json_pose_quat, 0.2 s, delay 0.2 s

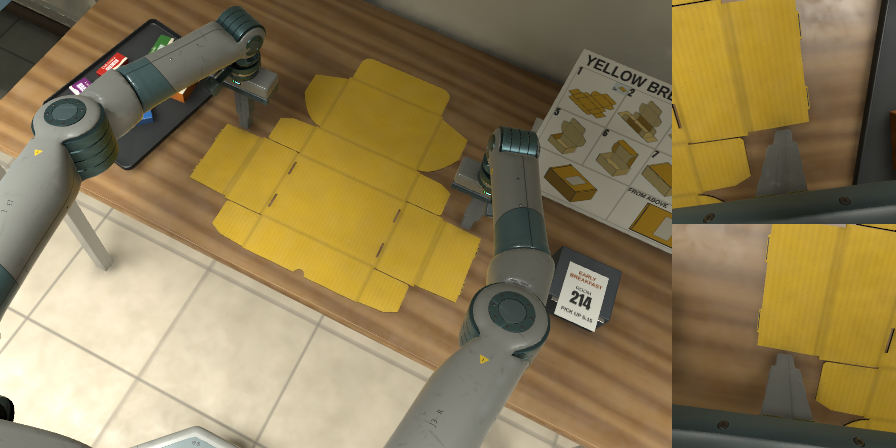R 817 -261 795, -1 0 -100, -1 100 0, 0. L 814 249 796, 0 0 -100, -1 100 0, 0. Base. Camera 165 -174 1861, 43 12 -89, 43 -90 9
{"right": {"position": [0.817, -0.261, 0.795], "rotation": [0.004, 0.005, -1.000, 0.000], "gripper": 0.000}, "left": {"position": [0.814, 0.249, 0.796], "rotation": [0.001, -0.004, 1.000, 0.002], "gripper": 0.000}, "base": [0.000, 0.000, 0.000]}

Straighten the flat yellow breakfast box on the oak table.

{"right": {"position": [0.805, -0.261, 0.791]}, "left": {"position": [0.802, 0.249, 0.792]}}
